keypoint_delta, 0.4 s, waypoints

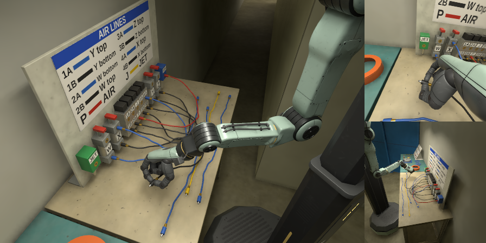R -96 674 455, -25 90 -36, -78 3 62, 0, tips 23 43 128, 25 70 129, 8 54 75, -14 52 67. Base. Camera 762, 0 66 76, 100 0 0

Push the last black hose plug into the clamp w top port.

R488482515482503518489503525t502510495i501490494m500500501r500500500 B500500500
